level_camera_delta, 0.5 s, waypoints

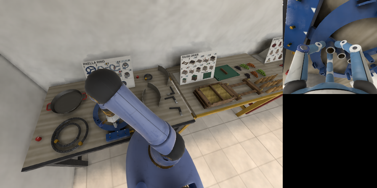R -195 757 293, 0 100 0, -31 0 95, 29, tips 0 -22 146, 20 12 147, -20 12 146. Base. Camera 808, 0 81 59, 100 0 0

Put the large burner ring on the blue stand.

R497491499500498500504t500498500i502501500m498500500 B500500500
